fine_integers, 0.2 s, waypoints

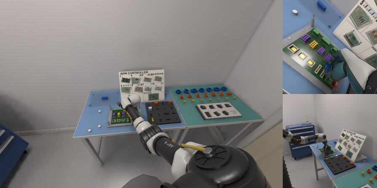R 577 -323 32, -24 16 -96, 89 -35 -28, 13, tips 15 27 124, 15 66 125, 7 44 67, -10 41 59, -22 41 54. Base. Head -36 40. Camera 68 -54 761, 61 -45 -65, -59 -81 1
57741,-32260,3204,-23695,-16076,1573,1276,1528,2725,12418,1544,6627,12515,665,4375,6682,-994,4132,5909,-2167,4069,5356,0,0,0,-6266,6966

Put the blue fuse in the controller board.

57579,-32142,3604,-23679,-16085,1575,0,1583,3196,12325,1610,6143,12422,659,4376,6672,-994,4232,5809,-2146,4069,5344,-2,-5,-3,-6261,6965
